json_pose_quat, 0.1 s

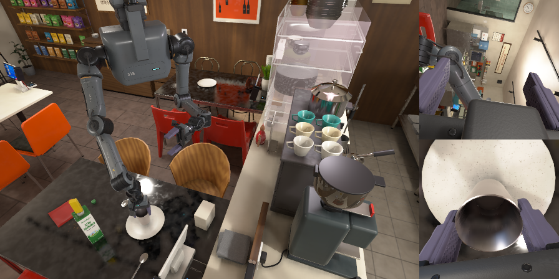R 504 -230 96, 0 0 -100, -25 -97 0, 68. L 477 -14 483, 51 -86 0, 0 0 100, 94. Base. Camera 1342 -183 1212, -71 31 -63, 42 91 -3
{"right": {"position": [0.504, -0.230, 0.096], "rotation": [0.000, -0.992, 0.124, 0.002], "gripper": 0.068}, "left": {"position": [0.477, -0.014, 0.483], "rotation": [0.682, 0.682, 0.186, 0.185], "gripper": 0.094}, "base": [0.000, 0.000, 0.000]}

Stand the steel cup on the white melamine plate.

{"right": {"position": [0.505, -0.229, 0.092], "rotation": [0.000, -0.992, 0.124, 0.001], "gripper": 0.061}, "left": {"position": [0.478, -0.014, 0.483]}}
